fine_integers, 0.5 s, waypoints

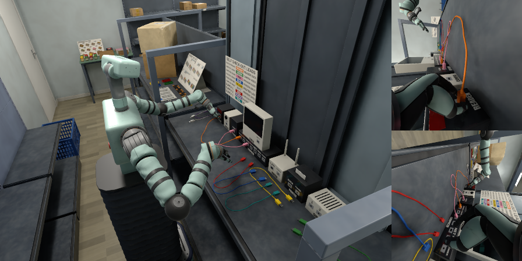R 437 -257 117, 67 -18 -72, 25 97 0, 14, tips 13 21 104, 13 58 106, 6 36 62. L 630 271 44, 65 -6 -76, 7 100 -1, 6, tips 16 -27 104, 14 -53 105, 5 -38 53. Base. Camera -10 -1087 882, 27 80 -53, 93 -36 -7
43731,-25705,11742,2963,23585,-1257,1412,1277,2056,10426,1286,5808,10551,552,3648,6228,63022,27102,4379,838,24292,-499,640,1552,-2672,10405,1392,-5346,10548,544,-3798,5297,0,0,0

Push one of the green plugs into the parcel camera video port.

43604,-25715,11826,2963,23574,-1253,1481,1309,2040,10428,1281,5803,10511,546,3669,6163,62577,27060,4779,833,24263,-503,1465,1377,-2055,10403,1310,-5770,10547,544,-3749,5936,-19,32,4
